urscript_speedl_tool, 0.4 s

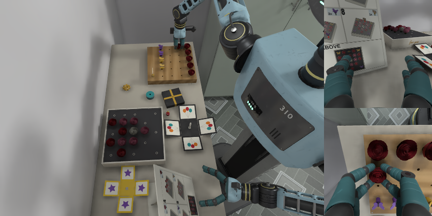R 94 823 953, 0 100 0, 5 0 -100, 10, tips 19 -13 130, 19 13 130, -19 13 130, -19 -14 130. L 163 826 154, -95 26 19, 20 0 98, 112, tips 19 66 131, 19 -66 131, -19 -66 131, -19 66 131. Base. Camera 1642, 0 85 53, 100 1 0

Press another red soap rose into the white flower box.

speedl(in_tool([-0.001, 0.000, -0.086, 0.00, 0.00, 0.00]), a=5) # right
rq_move(255) # right
set_thumb([0.000, 0.000, 0.000]) # right
set_index([0.000, 0.000, 0.000]) # right
set_middle([0.000, 0.000, 0.000]) # right
set_ring([0.000, 0.000, 0.000]) # right
speedl(in_tool([0.000, 0.000, 0.000, 0.00, 0.00, 0.00]), a=5) # left
rq_move(0) # left
set_thumb([0.000, 0.000, 0.000]) # left
set_index([0.000, 0.000, 0.000]) # left
set_middle([0.000, 0.000, 0.000]) # left
set_ring([0.000, 0.000, 0.000]) # left
set_base([0.000, 0.000, 0.000])
